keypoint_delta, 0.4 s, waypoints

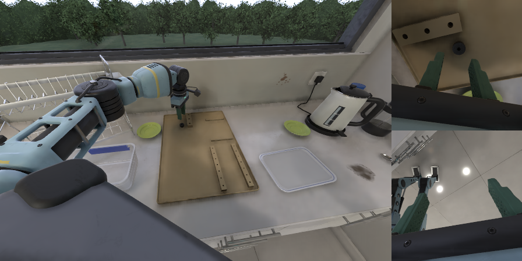R 455 244 -24, 0 100 0, 97 0 -26, 90. L -76 416 568, -1 100 0, -33 0 -94, 38. Base. Head 26 43. Camera 1351, 0 68 73, 100 0 0

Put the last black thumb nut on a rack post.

R500500500 L494562494502500502503500501 B500500500
